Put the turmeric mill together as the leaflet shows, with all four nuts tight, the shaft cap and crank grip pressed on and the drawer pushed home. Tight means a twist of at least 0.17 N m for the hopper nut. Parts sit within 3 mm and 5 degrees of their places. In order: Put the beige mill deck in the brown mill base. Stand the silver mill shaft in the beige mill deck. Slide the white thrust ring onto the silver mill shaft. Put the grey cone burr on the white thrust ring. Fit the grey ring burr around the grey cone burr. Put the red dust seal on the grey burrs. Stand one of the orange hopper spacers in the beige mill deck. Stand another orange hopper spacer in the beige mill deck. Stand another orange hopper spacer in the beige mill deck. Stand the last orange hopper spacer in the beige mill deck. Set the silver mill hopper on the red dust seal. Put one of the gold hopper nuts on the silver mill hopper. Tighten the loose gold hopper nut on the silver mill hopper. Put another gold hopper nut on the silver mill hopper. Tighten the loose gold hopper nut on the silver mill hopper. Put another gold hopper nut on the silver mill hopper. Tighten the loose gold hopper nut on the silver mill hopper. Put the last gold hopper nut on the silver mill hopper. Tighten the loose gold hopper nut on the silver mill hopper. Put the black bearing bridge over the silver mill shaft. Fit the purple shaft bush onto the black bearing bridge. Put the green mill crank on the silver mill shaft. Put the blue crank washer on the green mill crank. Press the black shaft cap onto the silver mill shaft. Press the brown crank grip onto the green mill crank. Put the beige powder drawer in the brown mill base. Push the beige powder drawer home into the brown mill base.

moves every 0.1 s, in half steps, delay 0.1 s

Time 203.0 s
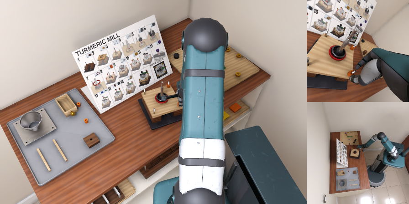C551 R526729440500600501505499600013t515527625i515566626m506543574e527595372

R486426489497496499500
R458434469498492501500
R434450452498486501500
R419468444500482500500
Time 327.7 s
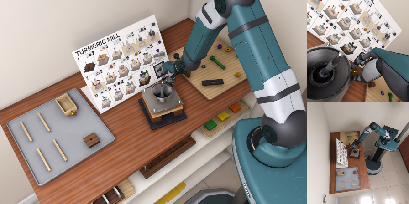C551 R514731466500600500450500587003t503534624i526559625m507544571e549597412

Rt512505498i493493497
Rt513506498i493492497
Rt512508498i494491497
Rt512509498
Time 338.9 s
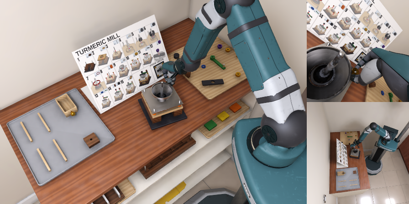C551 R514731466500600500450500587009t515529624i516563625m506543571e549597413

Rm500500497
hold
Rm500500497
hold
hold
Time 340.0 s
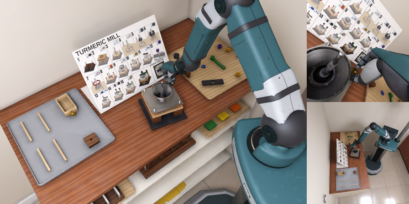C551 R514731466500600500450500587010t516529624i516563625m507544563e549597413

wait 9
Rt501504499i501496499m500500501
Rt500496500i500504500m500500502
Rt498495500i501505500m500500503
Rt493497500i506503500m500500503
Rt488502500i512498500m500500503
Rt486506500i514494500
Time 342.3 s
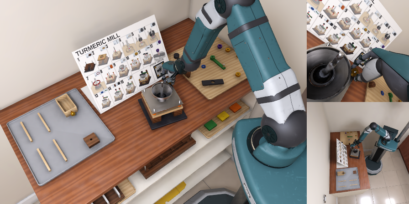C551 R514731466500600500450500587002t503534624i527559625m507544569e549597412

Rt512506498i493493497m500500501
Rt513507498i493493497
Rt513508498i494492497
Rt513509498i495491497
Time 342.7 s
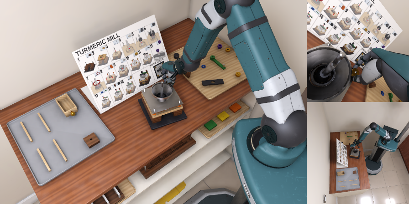C551 R514731466500600500450500586007t507531624i520562625m507544570e549597412

Rt512510497
Rt510499500i497502500
Rt509496500i498504500
Rt507495500i499505500
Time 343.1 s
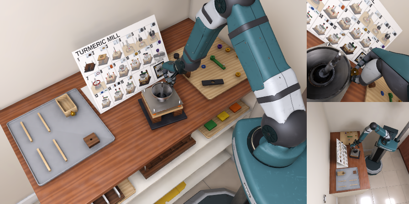C551 R514731466500600500450500586012t514528624i515565626m507544570e549597412

Rt498497500i503503500
Rt490500500i510500500
Rt484505500i514495500
Rt485508500i513493500
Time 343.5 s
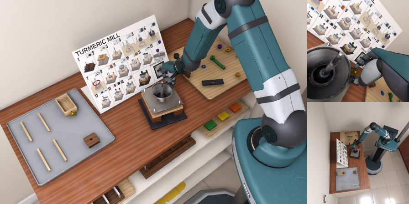C551 R514731466500600500450500587014t508526624i524566626m507544570e549597412

Rt493509500i506492499
Rt503510499i499491498
Rt509511499i494489497
Rt510507500
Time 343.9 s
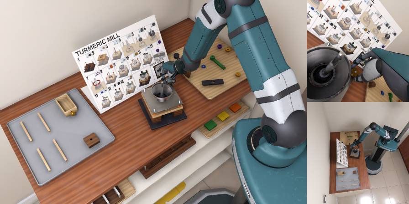C551 R514731466500600500450500587001t502535624i529558625m507544570e549597412

Rt509506500
Rt510506499i495493497
Rt510506498i494493497
Rt511506498i493493497
Rt512506498i493493497
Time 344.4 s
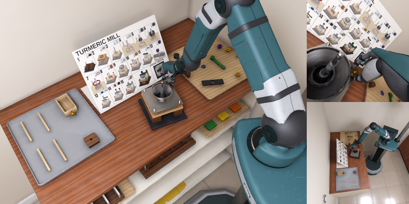C551 R514731466500600500450500587003t504534624i526559625m507544570e549597412

Rt513507498i493493497
Rt513509498
Rt513510498
Rt510510498
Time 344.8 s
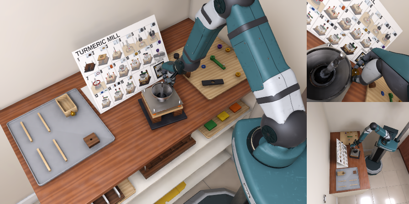C551 R514731466500600500450500586008t508530624i518563626m507544570e549597412

Rt509505498i499495498
Rt507498499i498502499
Rt507495500i498505500
Rt506496500
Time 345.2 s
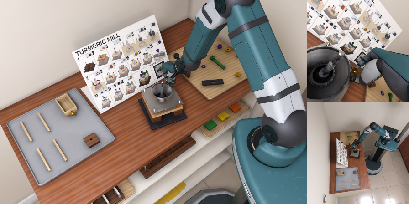C551 R514731466500600500450500587011t513528624i515564625m507544570e549597412

hold
Rt499498500i500501500
Ri501501500
Rt500501500i500501500
Rt499500500m500500502
hold
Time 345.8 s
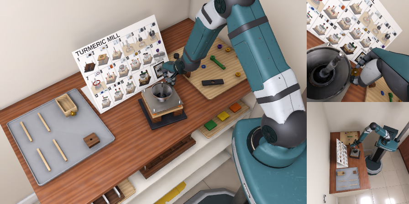C551 R514731466500600500450500587017t515525624i515569625m507544572e549597412

Rt499498500i500502500
Rm499500502
hold
R500502500
Rm500499501
R500502500
hold
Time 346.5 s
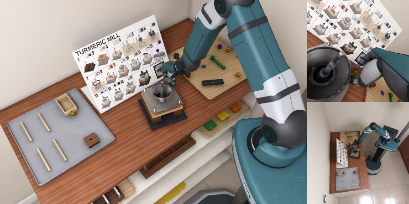C551 R514731466500600500450500587018t515523624i515570625m506543574e549598413

R502502499
hold
R500502500
hold
R500504500
hold
R500504500
hold
R500506500
hold
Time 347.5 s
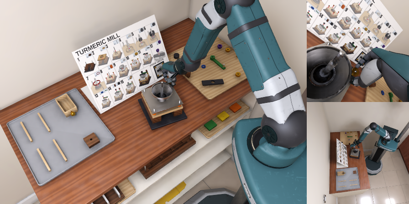C551 R514731466500600500450500587019t515523624i516571625m506543574e549598413

Rt500500501
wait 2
R500504500
hold
R498502501
hold
R499500503
R501498502
hold
R500498500
hold
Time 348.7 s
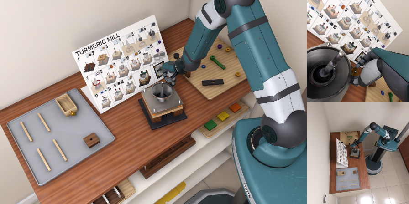C551 R514731466500600500450500587019t515523625i515570625m506543574e549597413

hold
Rt500506500i500495500
hold
Rt500506500i500495500
Rt500505500i500495500
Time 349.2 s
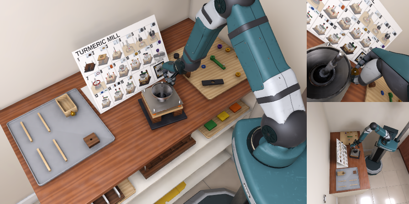C551 R514731466500600500450500587012t515528625i515566625m506543574e549597413

Rt500500499i500495500
Rt500501499i500499499
Rt500506498i501495498m500500499
Rt501511497i502491497m500500497
Rt501513497i502488497
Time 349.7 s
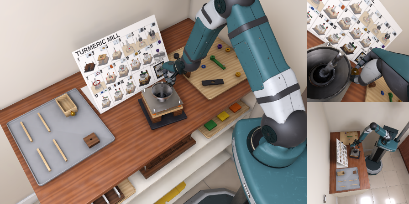C551 R514731466500600500450500587009t515529624i516564625m506543573e549597413

Rm500500497
Ri501489497m500500497
Rm500500497
Rm500500497
Rm500500497
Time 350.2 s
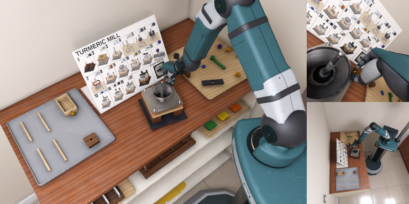C551 R514731466500600500450500587009t515530624i515563625m506543568e549597413

hold
Rm500500497
hold
hold
Rm500501498
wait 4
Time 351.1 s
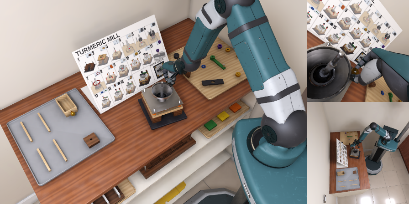C551 R514731466500600500450500587008t515530624i515563625m506544563e549597413

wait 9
Rt502519494i503483494
Rt502526490i504476490
Rt503527490i505475490
Rm500501500
hold
Rt503526490
Rt504523491i490487494
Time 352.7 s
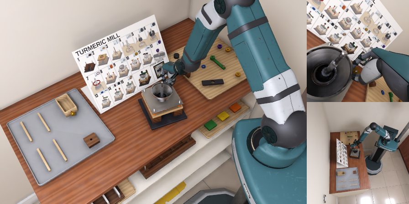C551 R514731465500600500450500587001t513534623i529553623m506545563e549597412

hold
hold
R506498513499506503500t505524491i497480491
R511498513499510507500
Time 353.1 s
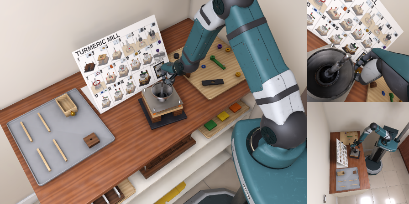C551 R513731465500600499451500587000t518539622i519554623m506545563e549597412

R512498510499512507500
R511500504496510506500t499514494i503484492
R510500502496510504500
R510500502496510506500i503483492
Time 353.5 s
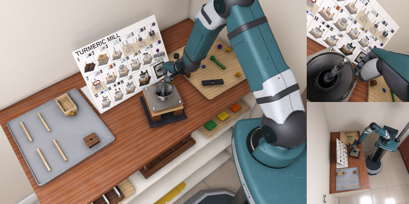C551 R513731466494600498458499591000t520548619i518552623m506545563e550598413

R508502503496510506500t494492505i498503503m500498511
R507502501498510505500t494492505
R507502501t494493505i498501502
R509504500498502501500t495495503i500498501
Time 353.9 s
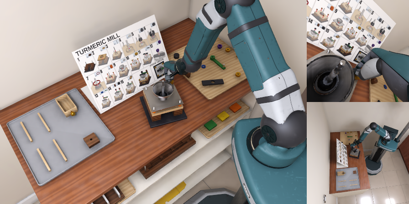C551 R513730466490599497463499593000t521546623i516554626m506543573e550597413

Rt496504498i502488496m500500499
Rt497518492i504477490m500500497
Rt498525488i505471486
Rt496509497i502490496m500500497
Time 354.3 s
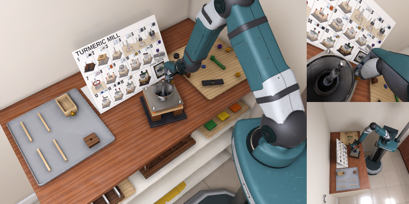C551 R513731466490599497463499593000t521546623i517550625m506543571e550598413

Rt497521491i504477489m500500497
Rt495516493i503480491m500500497
Rt496521490i503476488m500500497
R505502497t494507498i501489496m500500497
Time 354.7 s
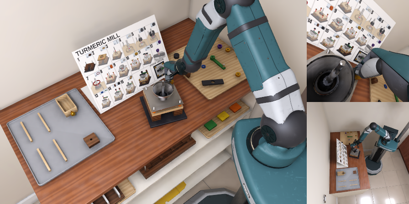C551 R513731466490599497463499593000t522548623i517550625m506543568e550598413

R504500498t495505499i501491497
R501500497t493497500i500499499m500500501
R500500496500498500500t494488501i499513501m500500505
Rt494478501i499521501m500500506
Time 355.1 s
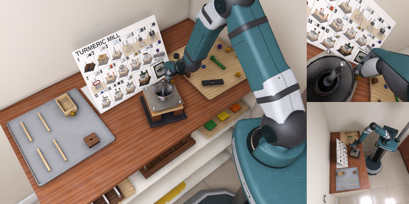C551 R513731466490599497463499593000t520544624i517552626m506543568e550598413

Rt495475500i498523500m500500506
Rt497477499i499519499m500500502
R500500500t499488499i499509499m500500502
Rt500496500i500503500
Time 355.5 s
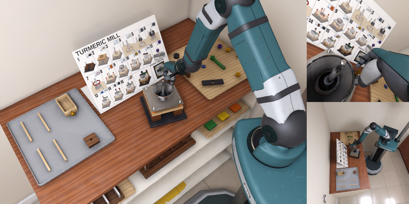C551 R513731466490599497462499593026t514518624i515575625m506543573e550598413

hold
Ri500499500
R506500504501498497500
R512500505502496495500
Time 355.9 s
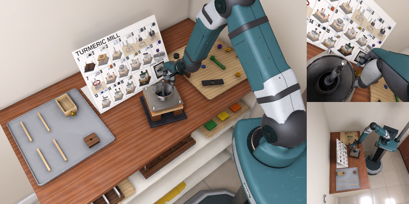C551 R513730466491600497462499592026t514518624i515575626m506543574e550597413

R512500507503492492500
R512500505505490491500t501505500i500495500
R508502503504488489500i500495499
R504502500504486489500t500504500i500496500
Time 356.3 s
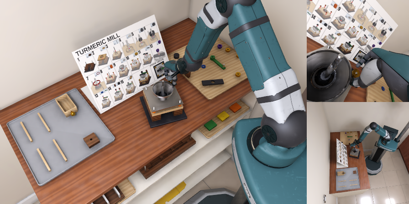C551 R516731467497600499455500589021t515521624i515572625m506543574e550597413

R501500502t500505499i500495499
Rt500499500i500501500
Rt500506499i500495499m500500499
Rt500499501i500502501m500501500
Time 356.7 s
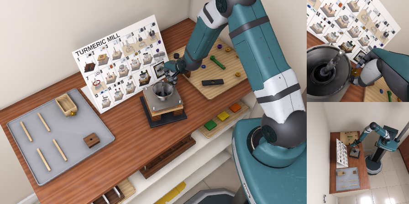C551 R516731467500600500452500587017t515524624i515569625m506543574e550597413

Rt500499500
Rm500500501
hold
R502500499
R504500500
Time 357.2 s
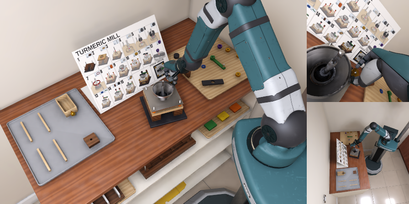C551 R516731467500600500452500588019t515523624i515571626m507543574e550597413

hold
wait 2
Rt500505500i500494499
hold
Ri500494500
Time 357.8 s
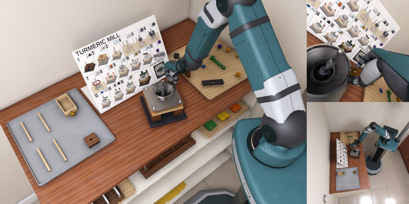C551 R517731467500600500452500588016t515525624i515568625m507543574e551597413

Rt500504500i500496500
Ri500496500
Rt500499500i500499500
Rt501505498i501494498m500500499
Rt501511497i502488496m500500497
Rt501515496i502485495
Rm500500497
